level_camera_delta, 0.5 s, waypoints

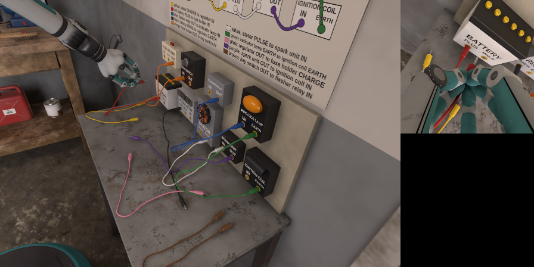R -225 411 882, 60 72 35, 29 22 -93, 6, tips 0 -11 146, 8 -3 144, 7 9 146, -5 10 145, -9 -5 146. Base. Camera 553, 3 59 80, 100 -5 0

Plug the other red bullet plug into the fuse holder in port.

R516439518500500499494t500509495i492503495m493491493r504490494l510505494
